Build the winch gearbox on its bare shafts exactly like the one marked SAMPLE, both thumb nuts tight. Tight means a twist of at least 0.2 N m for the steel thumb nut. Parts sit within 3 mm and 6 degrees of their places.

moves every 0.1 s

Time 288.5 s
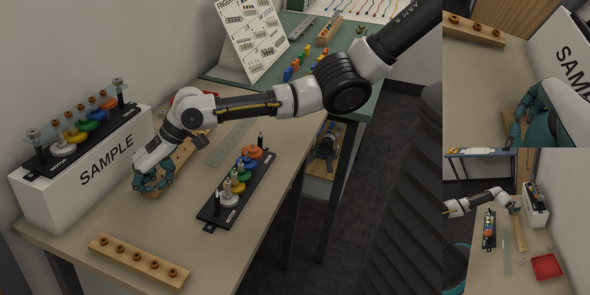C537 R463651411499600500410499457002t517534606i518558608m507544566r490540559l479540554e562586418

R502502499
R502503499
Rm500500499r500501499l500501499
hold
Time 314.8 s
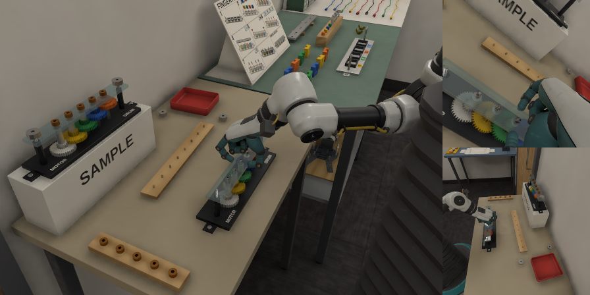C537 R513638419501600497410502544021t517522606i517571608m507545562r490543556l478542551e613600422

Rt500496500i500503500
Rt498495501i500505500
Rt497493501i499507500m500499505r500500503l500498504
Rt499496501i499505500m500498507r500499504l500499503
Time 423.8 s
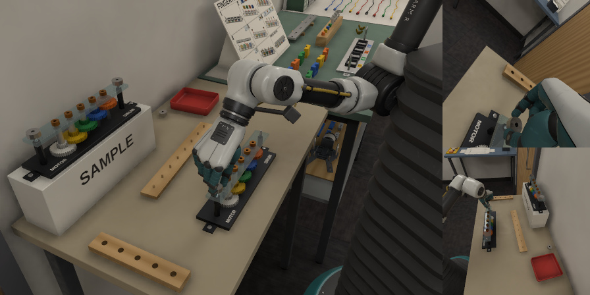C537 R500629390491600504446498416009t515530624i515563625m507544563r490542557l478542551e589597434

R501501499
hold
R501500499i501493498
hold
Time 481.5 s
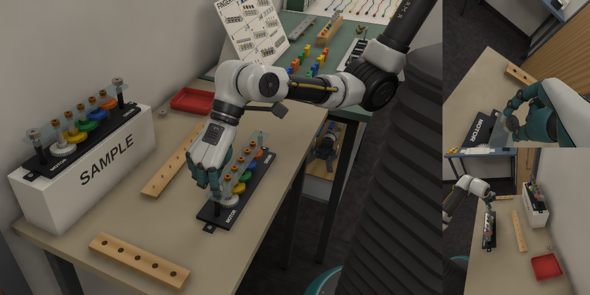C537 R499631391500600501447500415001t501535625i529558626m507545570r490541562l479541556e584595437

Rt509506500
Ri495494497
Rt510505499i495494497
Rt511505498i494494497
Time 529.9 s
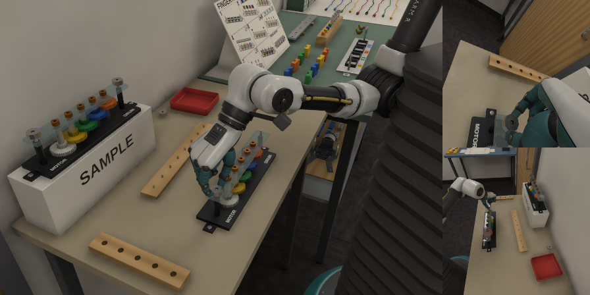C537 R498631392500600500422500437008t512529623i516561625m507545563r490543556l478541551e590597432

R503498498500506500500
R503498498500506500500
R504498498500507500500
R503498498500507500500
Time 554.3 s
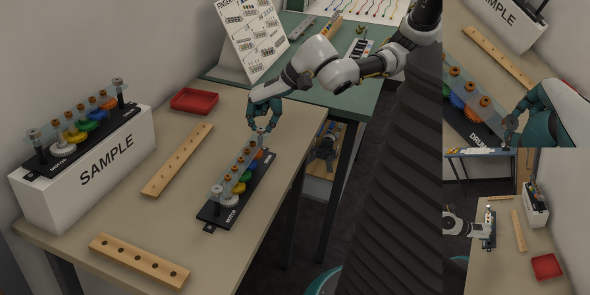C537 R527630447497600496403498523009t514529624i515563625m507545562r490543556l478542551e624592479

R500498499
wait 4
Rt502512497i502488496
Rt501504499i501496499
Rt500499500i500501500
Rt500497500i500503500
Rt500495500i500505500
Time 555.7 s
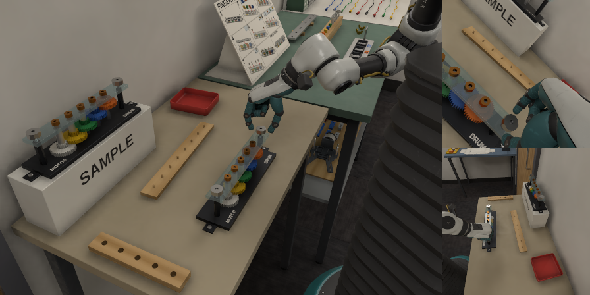C537 R527630447497600496403498523020t515522624i515571625m507544568r490541560l478541554e624591480

R500500498501496500500m499500506r500500504l501497504
R499500497501493499500m500500502r500500502l501499504
R499499497502491498500m500500502r500500502
R498498497502490498500m500500502l500500502
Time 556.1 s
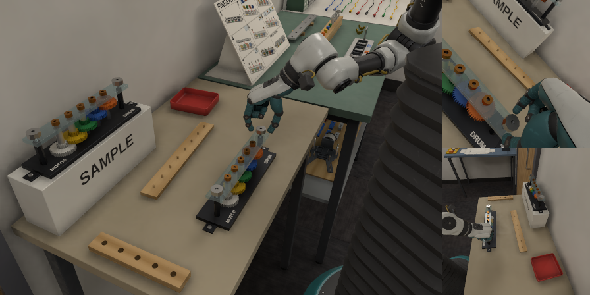C537 R527630446498600498401499515019t515523624i515571625m506544572r490541564l479539559e622590482

R498498497502490499500m500500502r500500502l500500501
R499499497502491499500
R500499498502495499500
hold
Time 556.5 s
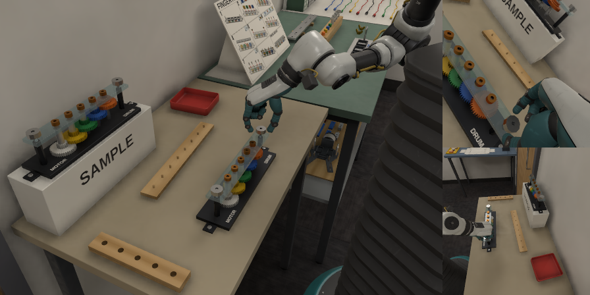C537 R526630446500600500400500503019t515523624i515571625m506543574r490541566l479539560e621589484

hold
hold
Rt500504500i500495500
hold
Rt500504500i500495500
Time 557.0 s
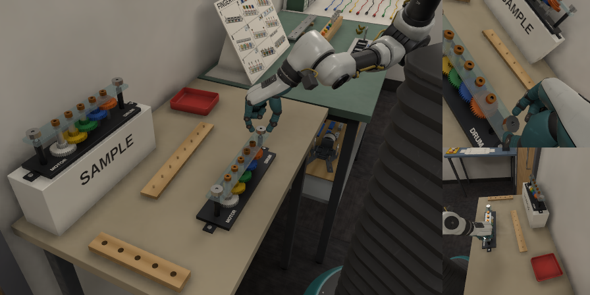C537 R526630446500600500400500503014t515526624i515567626m506543574r490541566l479539560e621589484

Rt500504500i500495500
Rt500499500i500495500
Rt500498500i500495500
Rt500502499i500497499
Rt501507499i501493498m500500498r500500498l500500499
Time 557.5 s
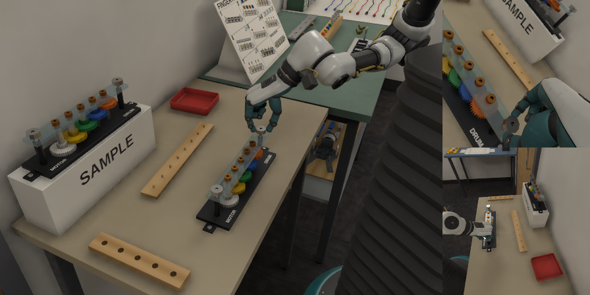C537 R526630446500600500400500503013t515526624i515563626m506544574r490541566l479539560e620589484

Ri501494498m500500497r500500497l501500497
hold
Rm500500497r500500497
Rt500506499m500500497r500500497l500500498
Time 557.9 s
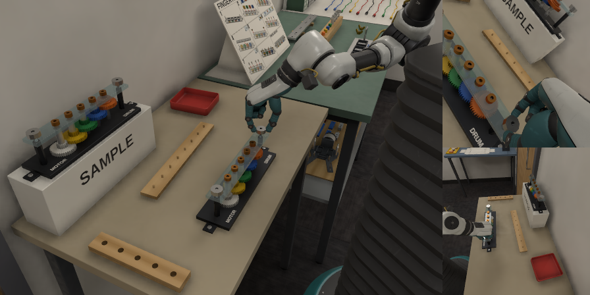C537 R526630446500600500400500503011t515527624i516563625m506544571r490540563l479539557e621589484

Rm500500497l500500498
Rm500500497r500500497l500500498
hold
Rm500500498r500501498l500501499
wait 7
Rt501504499i501496499m500500501r500500501l500500501
Rt500496500i500504500m500500502r500500502l500500502
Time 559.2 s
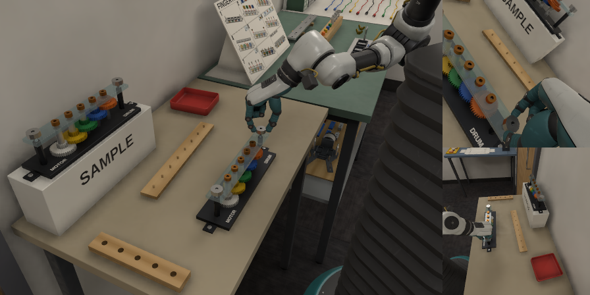C537 R526630446500600500400500503012t515527624i516563626m507544567r490541560l478540554e621589484

Rt498495500i502505500m500500503r500500503
Rt493497500i507503500m500500503l500500502
Rt487502500i512498500m500500503r500499502l501499502
Rt485507500i514493500r500499502
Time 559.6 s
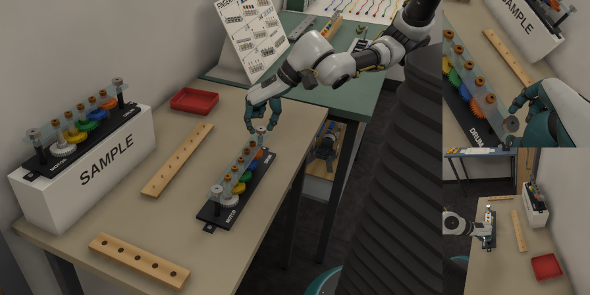C537 R526630446500600500400500503015t506524624i525566626m507544570r490541563l479539557e621589484

Rt489509500i509492500m500500502l501500502
Rt497509500i502492499r500500502
Rt505510499i496490498
Rt509510499i494489497m500500501l500500501
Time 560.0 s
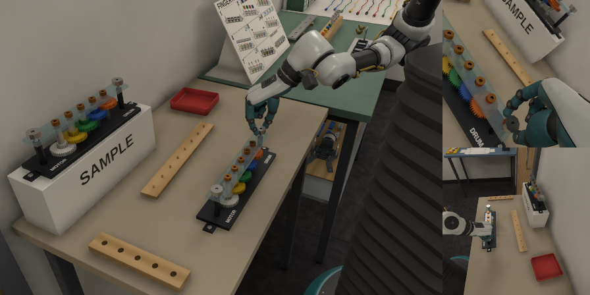C537 R526630446500600500400500503001t500534624i530556625m507544572r490540565l479540558e621589484

Rt509505500i495493498
Ri495494498
Rt509504500i494495498m500500501
Rt510504499i494495498r500500501
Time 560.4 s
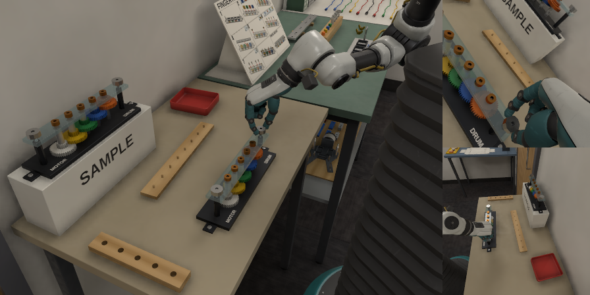C537 R526630446500600500400500503003t503532625i526558626m507544573r490540565l479540559e621589484

Rt511505498i493495497
Rt512506498i493494497
Rt512507498i494493497
Rt511509497i495492497
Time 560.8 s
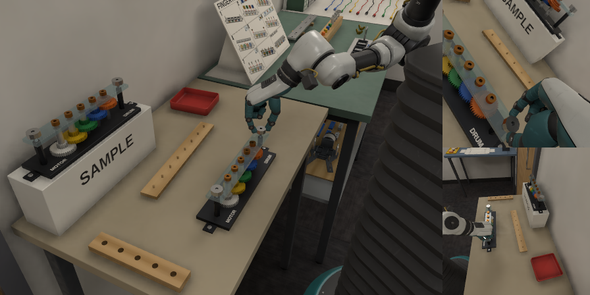C537 R526630446500600500400500503010t511528625i518562626m507544573r490540566l479540559e620589484

Rt509510497
R500499498t505499500i498502500l500500501
Rt503496500i499504500
Rt502495500i500505500
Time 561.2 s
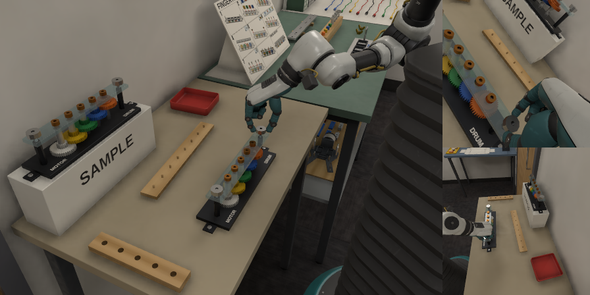C537 R526630446500600500400500503014t516525625i515565626m507544573r490540566l479540560e621589484

Rt497497500i504503500
Rt488501500i510500500
Rt484506500i515495500
Rt485508500i514492500
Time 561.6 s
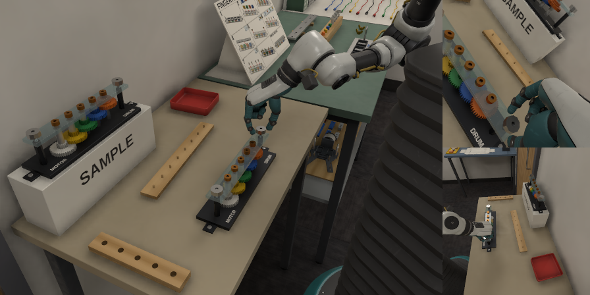C537 R526630446500600500400500503015t506524625i525566626m507544573r490540566l479540560e621589484

Rt493509500i506491500
Rt502510499i498490498
Rt508511499i493489497
Rt510506500
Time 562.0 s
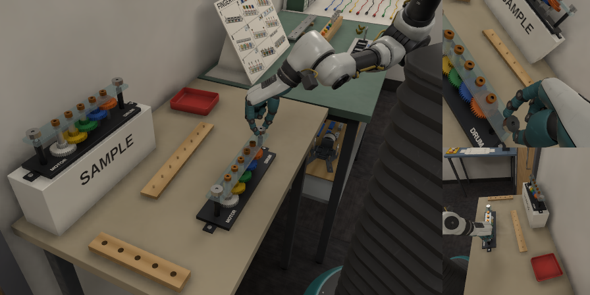C537 R526630446500600500400500503000t501535624i529556625m507544573r490540566l479540560e621589484

Ri495494498
Rt509504500i495495498
Rt510505499i495495498
Rt511505498i494495497
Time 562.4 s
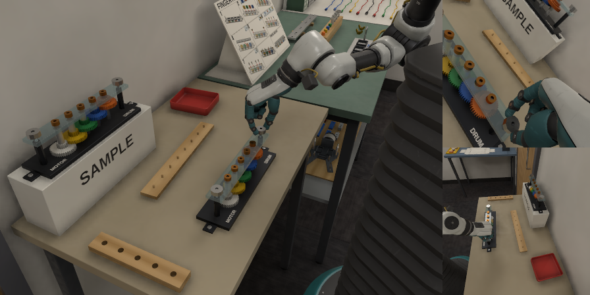C537 R526630446500600500400500503004t504532625i526559626m507544573r490540566l479540560e621589484

Rt511506498i493494497
Rt512506498i493494497
Rt511508497i494492497
hold
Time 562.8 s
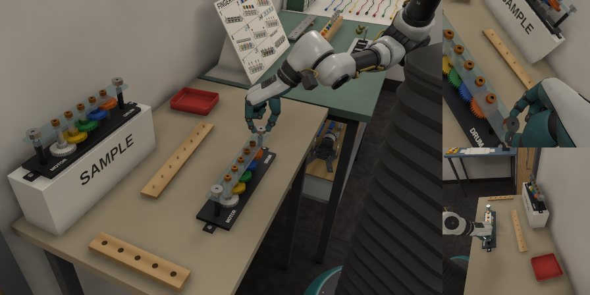C537 R526630446500600501400500503010t513528625i517562625m507544573r490540566l479540560e621589484

Rt505499500i497501500
Rt503497500i498504500
Rt503495500i499506500
Rt498496500i501504500
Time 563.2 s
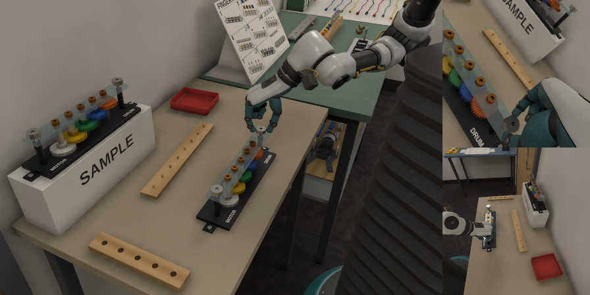C537 R526630446500600500400500503016t516524624i515566625m507544573r490540566l479540560e621589484

Rt491499500i508501500
Rt485504500i514496500
Rt484508500i515493500
Rt490509500i509492500
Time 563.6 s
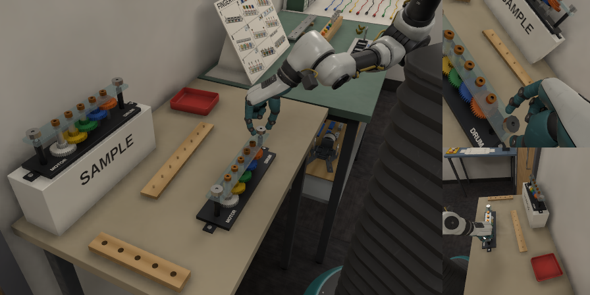C537 R526630446500600500400500503011t500527625i530563626m507544573r490540566l479540560e621589484

Rt499510500i501491499
Rt506511499i495489498
Rt509510499i494489497
Rt509505500i495493498
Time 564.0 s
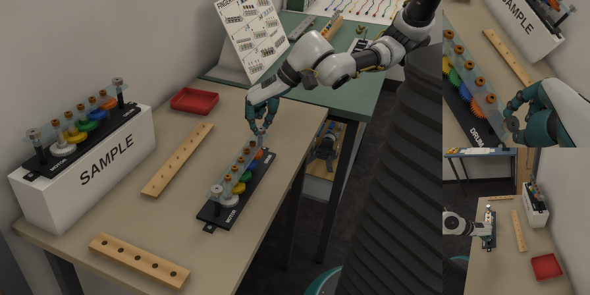C537 R526630446500600500400500503001t501534625i529556625m507544573r490540566l479540560e621589484

Rt509505500i495494498
Rt510505499i494495497
Rt511505498i494495497
Rt512505498i493494497
